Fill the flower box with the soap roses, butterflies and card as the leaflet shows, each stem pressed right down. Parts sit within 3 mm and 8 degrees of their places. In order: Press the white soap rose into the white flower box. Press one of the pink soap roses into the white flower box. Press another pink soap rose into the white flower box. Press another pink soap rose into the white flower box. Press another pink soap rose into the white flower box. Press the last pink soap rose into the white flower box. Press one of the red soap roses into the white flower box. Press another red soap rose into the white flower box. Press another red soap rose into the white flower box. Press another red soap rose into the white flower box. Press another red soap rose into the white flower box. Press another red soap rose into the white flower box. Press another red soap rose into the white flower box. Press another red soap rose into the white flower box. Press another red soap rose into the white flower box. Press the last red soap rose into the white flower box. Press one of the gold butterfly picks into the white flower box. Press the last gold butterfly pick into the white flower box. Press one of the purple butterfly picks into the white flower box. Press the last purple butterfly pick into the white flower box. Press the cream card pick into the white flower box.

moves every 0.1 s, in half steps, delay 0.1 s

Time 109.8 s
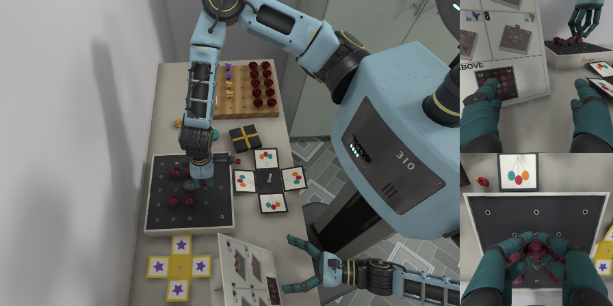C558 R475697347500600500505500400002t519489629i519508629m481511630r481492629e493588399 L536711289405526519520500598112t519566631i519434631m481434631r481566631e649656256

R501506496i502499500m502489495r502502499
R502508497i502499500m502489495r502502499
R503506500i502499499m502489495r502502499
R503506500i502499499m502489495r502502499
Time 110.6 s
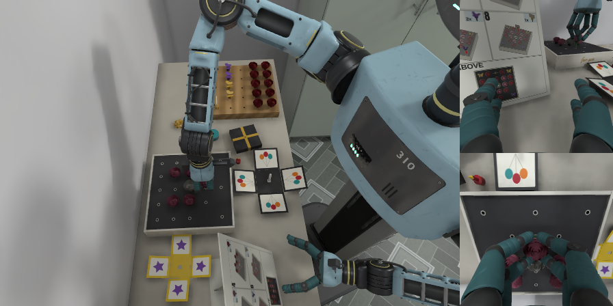C558 R475700347500600500505500400003t519489629i519508629m481511630r481492629e492590397 L536711289405526519520500598112t519566631i519434631m481434631r481566631e649656256

R500512500i502498500m502489495r502501500
R500512500i502499500m502489495r502502500
R501514498i502499499m502489495r502502499
R503514500i502499499m502489495r502502499
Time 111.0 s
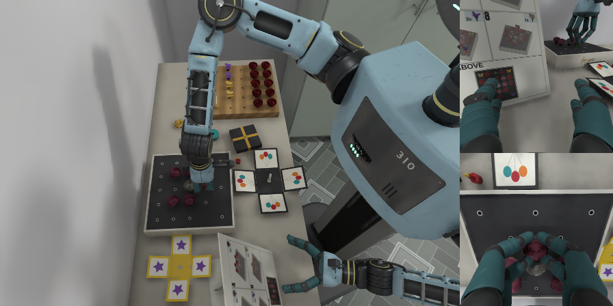C558 R475702347500600500505500400002t519489629i519508630m481511630r481491629e491591396 L536711289405526519520500598112t519566631i519434631m481434631r481566631e649656256

R503512500i502499499m502489495r502502499
R503510500i502499500m502489495r502502500
R501508498i502499500m502489495r502502500
R501506498i502499500m502489495r502502499
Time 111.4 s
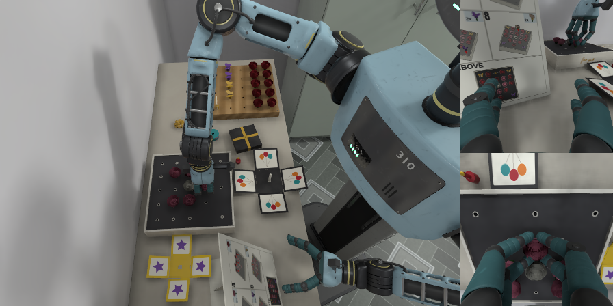C558 R475705347500600500505500400002t519489629i519508629m481511630r481491629e490592395 L536711289405526519520500598112t519566631i519434631m481434631r481566631e649656256

R501506498i502499500m502489495r502502499
R501508498i502499499m502489495r502502499
R501510498i502499499m502489495r502502499
R500510497i502499499m502489495r503502499e497502488
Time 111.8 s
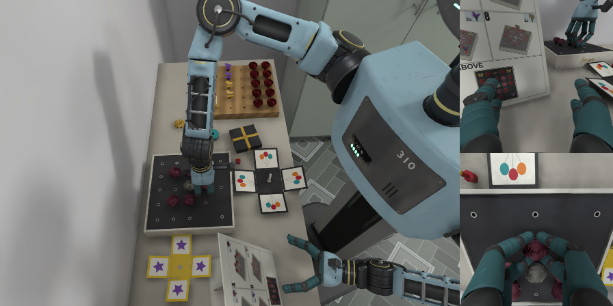C558 R475706347500600500505500400002t519489629i519508629m481510629r481491629e490593395 L536711289405526519520500598112t519566631i519434631m481434631r481566631e649656256

R500498500i502499500m502490495r503502499e500500500
R500498500i502500500m502490496r503502499
Ri502500500m502490496r503502499
Ri502499500m502490496r503502499
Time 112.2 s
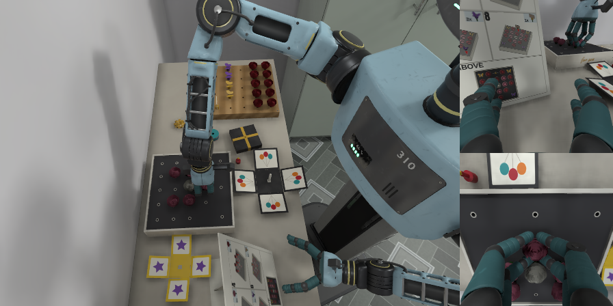C558 R475706347500600500505500400002t520489629i519508629m481510629r481491629e490593395 L536711289405526519520500598112t519566631i519434631m481434631r481566631e649656256

Rt498506498i502499500m503490496r503502499
Ri502499500m503490496r503502499
R500500497t499503499i501500500m501494498r501501500
Rt500501500m500499500r500501500
Rt500498500i500502500m500502500r500498500
Rt500496500i500505500m500504500r500496500
Rt499492500i500511500m500509500r500490500
Rt499491501i500514501m500511501r500488501
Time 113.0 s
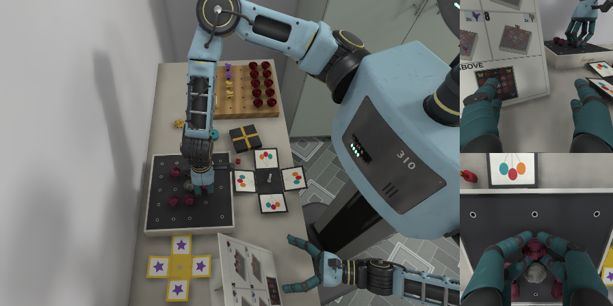C558 R475706347500600500505500400009t520485630i519510629m481513629r481488629e490593394 L536711289405526519520500598112t519566631i519434631m481434631r481566631e649656256

Rt499491501m500508501r500490501
Rt499493501i500506501m500504501r500495501
Rt499499501i500502501
Rt500502501i500500501
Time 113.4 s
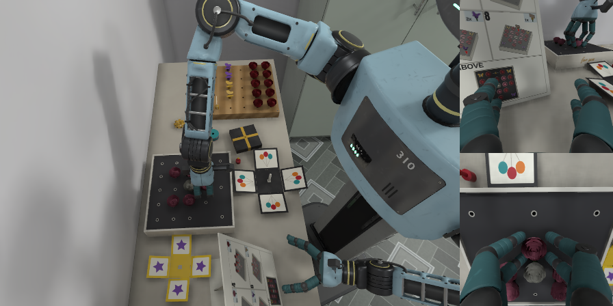C558 R475706347500600500505500400031t519475631i519522630m481522630r481478631e490593394 L536711289405526519520500598112t519566631i519434631m481434631r481566631e649656256

Rt500503500
hold
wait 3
R503498502
hold
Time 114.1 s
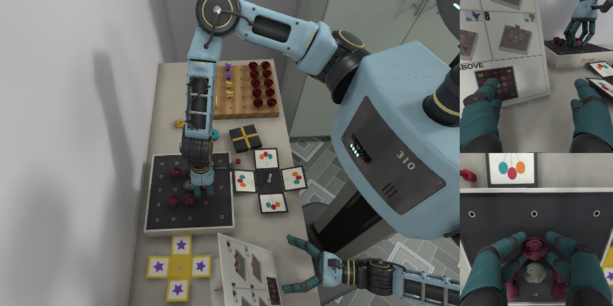C558 R475706347500600500505500400028t518478631i519522631m481522631r481478631e490593394 L536711289405526519520500598112t519566631i519434631m481434631r481566631e649656256

hold
hold
R502486501
R502472501
R503452502
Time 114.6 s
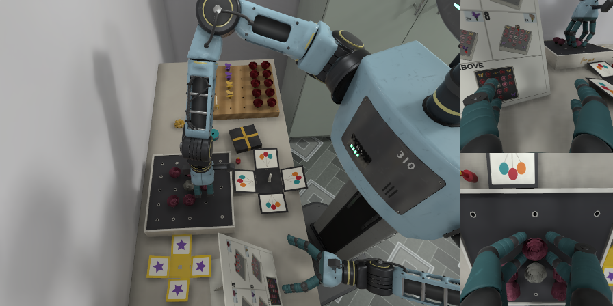C558 R475705347500600500505500400028t518478631i519522631m481522631r481478631e491592396 L536711289405526519520500598112t519566631i519434631m481434631r481566631e649656256

R507440510
R521440539
R537454571
R550472599
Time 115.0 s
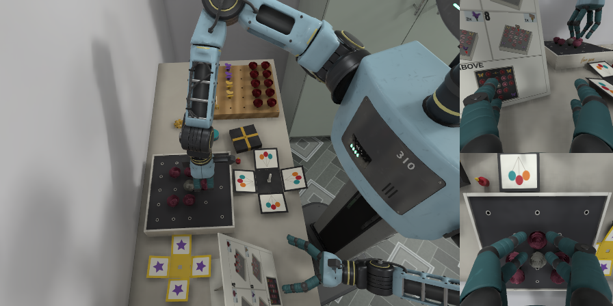C558 R476696349500600500505500400028t518478631i519522631m481522631r481478631e494587401 L536711289405526519520500598112t519566631i519434631m481434631r481566631e649656256

R558488612
R562498613e578504605
R565502610
R567502607e583474563
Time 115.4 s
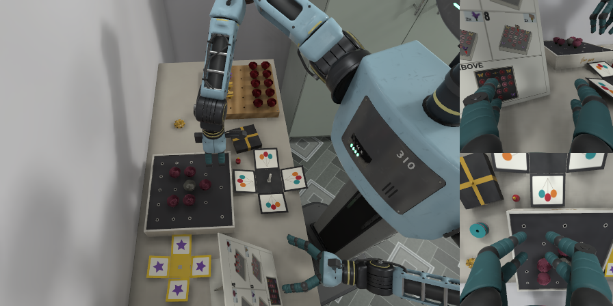C558 R485693368500600499505499400028t518478631i519522631m481522631r481478631e506586421 L536711290405526519520500598112t519566631i519434631m481434631r481566631e649656256

R569502608
R567500609
R565500610
R561500612
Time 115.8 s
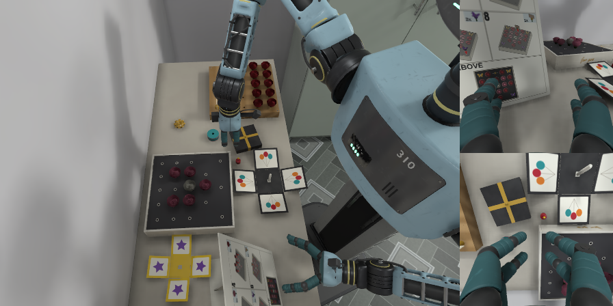C558 R496693386500600498506498400028t518478631i519522631m481522631r481478631e519579429 L536711290405526519520500598112t519566631i519434631m481434631r481566631e649656256

R560500616
R561498617
R563496619e543460487
R563498616
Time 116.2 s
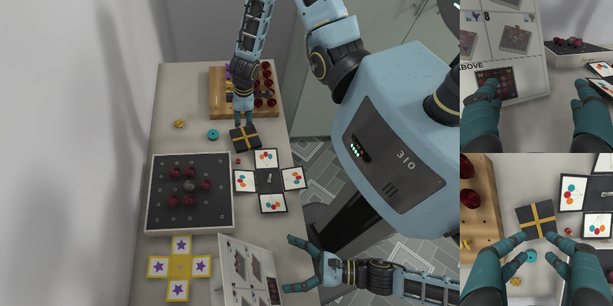C558 R508693409500600499505499400028t518478631i519522631m481522631r481478631e529566425 L536711290405526519520500598112t519566631i519434631m481434631r481566631e649656256

R562502613
R554512607
R544524597
R536534575
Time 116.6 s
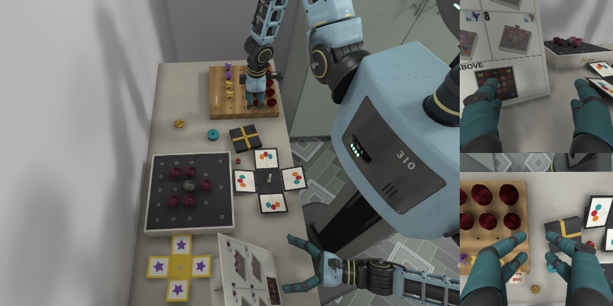C558 R517694426500600499505499400028t518478631i519522631m481522631r481478631e536565427 L536711289405526519520500598112t519566631i519434631m481434631r481566631e649656256

R529538555
R517534531
R507528513
R503516502
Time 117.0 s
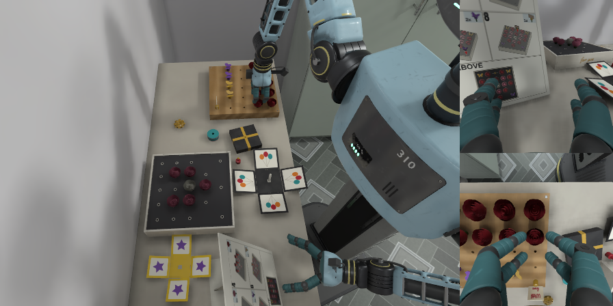C558 R522701437500600499505499400028t518478631i519522631m481522631r481478631e538572434 L536711290405526519520500598112t519566631i519434631m481434631r481566631e649656256

R501508498
hold
hold
hold
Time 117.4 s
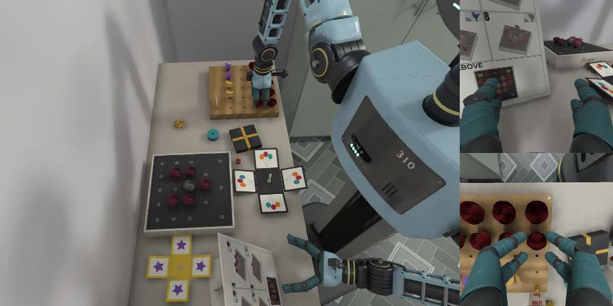C558 R522703437500600500505500400028t518478631i519522631m481522631r481478631e536573433 L536711290405526519520500598112t519566631i519434631m481434631r481566631e649656256

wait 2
R500498497
hold
R500498497
hold
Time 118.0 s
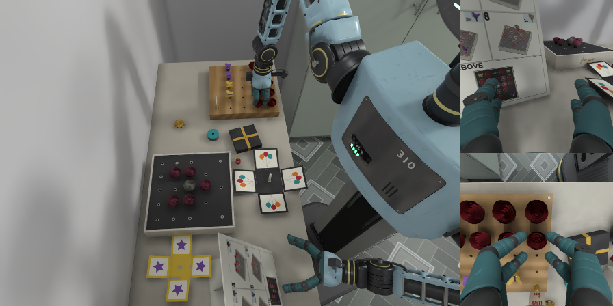C558 R522703437500600500505500400028t518478631i519522631m481522631r481478631e536573433 L536711290405526519520500598112t519566631i519434631m481434631r481566631e649656256

hold
R500502497
R500506497
R500510497
R498512499
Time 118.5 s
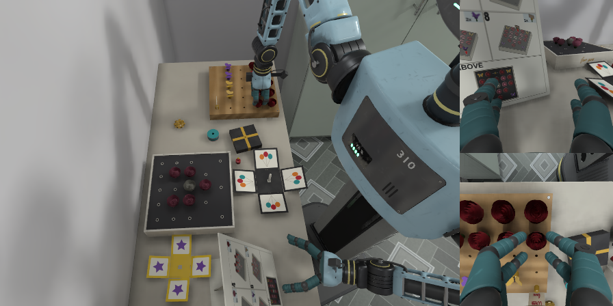C558 R522704437500600500505500400028t518478631i519522631m481522631r481478631e535573433 L536711290405526519520500598112t519566631i519434631m481434631r481566631e649656256

R500512497
R501512498
R501510498
R498512499e500512507
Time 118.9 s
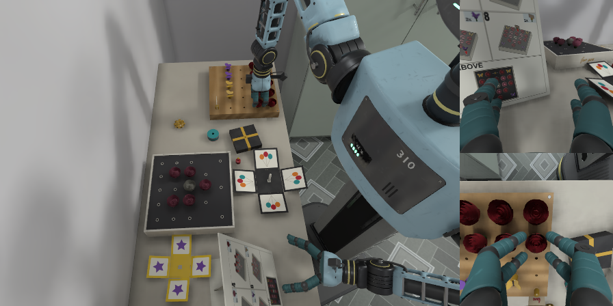C558 R522706437500600500505500400028t518478631i519522631m481522631r481478631e532575433 L536711290405526519520500598112t519566631i519434631m481434631r481566631e649656256

R500512500
R500512500
R500512500
R498510499
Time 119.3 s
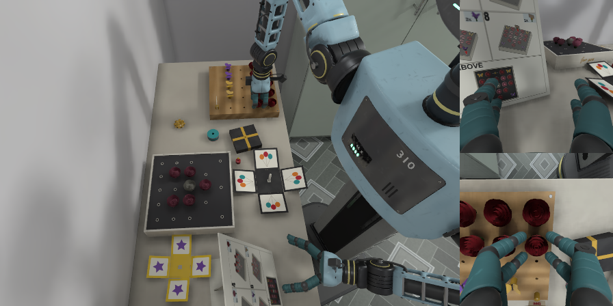C558 R522708437500600500505500400028t518478631i519522631m481522631r481478631e532578435 L536711290405526519520500598112t519566631i519434631m481434631r481566631e649656256

hold
hold
hold
Rt500508500i500492500m500493500r500508500
Rt500501500i500498500m500499500r500502500
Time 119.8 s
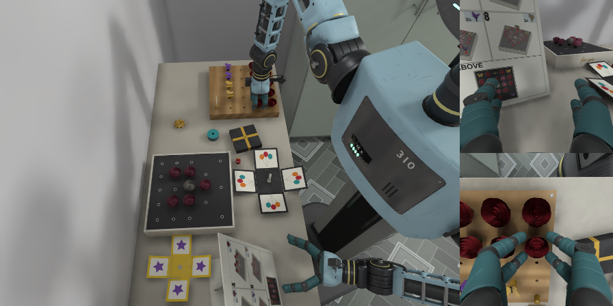C558 R522709437500600500505500400027t518478631i519522631m481522631r481478631e532579435 L536711290405526519520500598112t519566631i519434631m481434631r481566631e649656256

Rt500505499i500492498m500493499r500507499
Rt500505500i500495500m500496500r500504500
Rt500504500
Rt500499501i500502501m500497501r500499501
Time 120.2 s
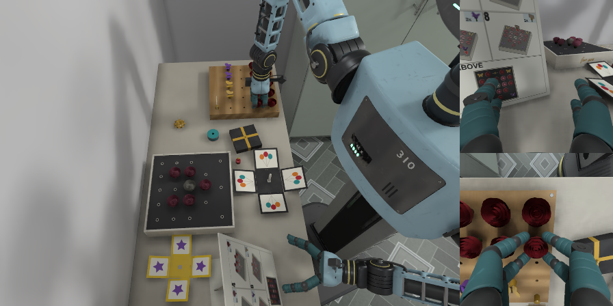C558 R522709437500600500505500400015t518484631i519515630m481516630r481484630e532579435 L536711290405526519520500598112t519566631i519434631m481434631r481566631e649656256

Rt500501499i500497499m500497499r500503499
Rt500505498i500491496m500493497r500508497
Rt500506498r500509497
Ri500493497r500508497
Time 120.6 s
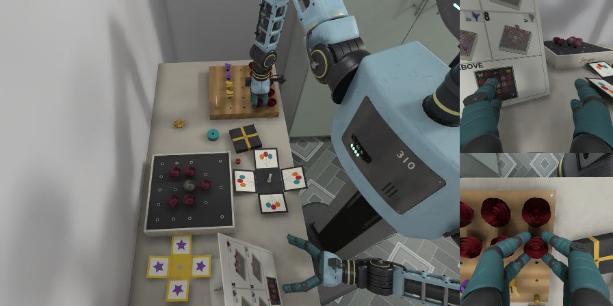C558 R522709437500600500505500400012t519485631i519514630m481514630r481485631e532579435 L536711290405526519520500598112t519566631i519434631m481434631r481566631e649656256

Ri500494498
Rm500494498
hold
hold
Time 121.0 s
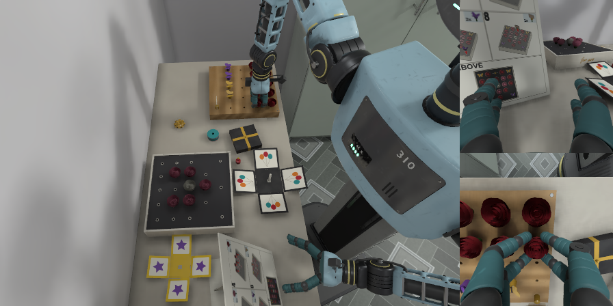C558 R522709437500600500505500400012t519486630i519514630m481514630r481486630e532579435 L536711290405526519520500598112t519566631i519434631m481434631r481566631e649656256

hold
Re523504510
Re541506519
Re555510524
Re559514522
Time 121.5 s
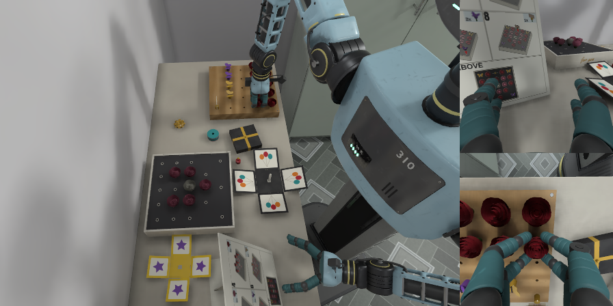C558 R521709437500600500505500400012t519486630i519514630m481514630r481486630e535579437 L536711290405526519520500598112t519566631i519434631m481434631r481566631e649656256

Re560516521
Re561520519
R501494498e555516514
R500486497
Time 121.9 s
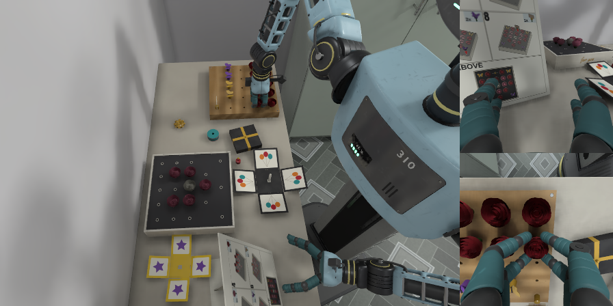C558 R522709437500600500505500400012t519486630i519514630m481514630r481486630e548583441 L536711290405526519520500598112t519566631i519434631m481434631r481566631e649656256

R500472497
R501456496
R501440496
R498424489
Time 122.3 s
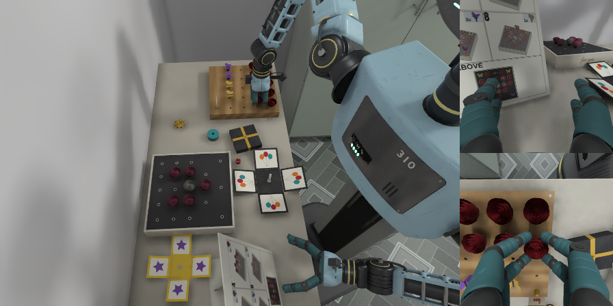C558 R522705437500600500505500400011t519486630i519514630m481514630r481486630e552580440 L536711290405526519520500598112t519566631i519434631m481434631r481566631e649656256

R489416474t500505498i500492497m500492497r500509497
R469418451t500506497i500491496m500490496r500510496e539460472
R447430427t500507497i500490496r500511496
R430452414t500506498m500490496
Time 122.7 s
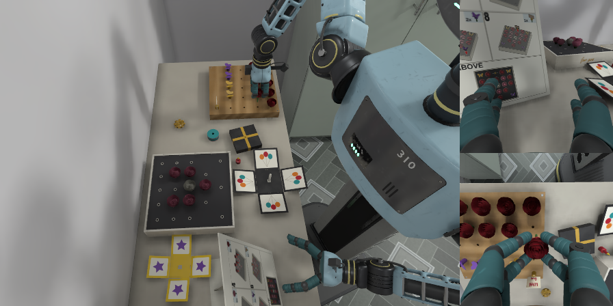C558 R519690431500600500505500400010t519487630i519513630m481514630r481486630e559570435 L536711290405526519520500598112t519566631i519434631m481434631r481566631e649656256

R422474408
R417492404
R415498400
R418500397
